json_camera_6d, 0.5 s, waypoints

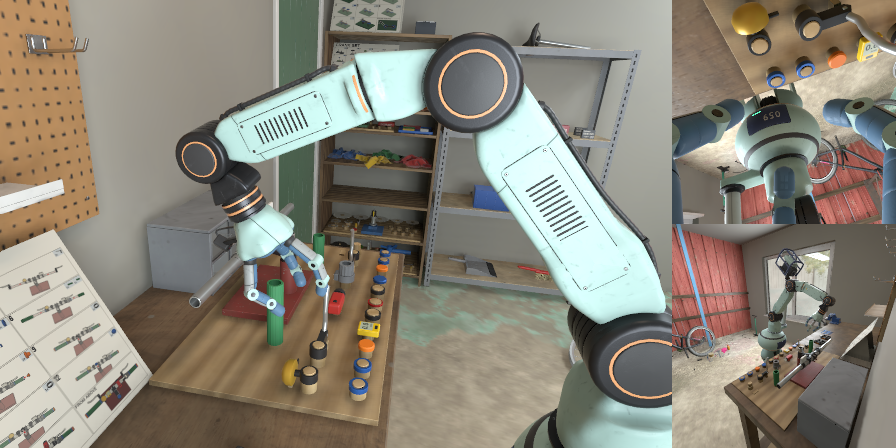R -59 106 677, 45 83 33, 74 -56 38, 66, tips 0 -41 146, 35 20 147, -35 21 146. Base. Camera 1410, 5 -94 -34
{"arm": {"position": [-0.059, 0.106, 0.677], "rotation": [-0.502, -0.072, 0.862, 0.737, -0.558, 0.382], "gripper": 0.066, "thumb": [0.000, -0.041, 0.146], "index": [0.035, 0.020, 0.147], "middle": [-0.035, 0.021, 0.146]}, "base": [0.000, 0.000, 0.000]}

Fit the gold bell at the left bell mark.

{"arm": {"position": [-0.060, 0.106, 0.678], "rotation": [-0.502, -0.071, 0.862, 0.737, -0.558, 0.383], "gripper": 0.066, "thumb": [0.000, -0.042, 0.147], "index": [0.035, 0.021, 0.146], "middle": [-0.036, 0.020, 0.146]}, "base": [0.000, 0.013, 0.000]}
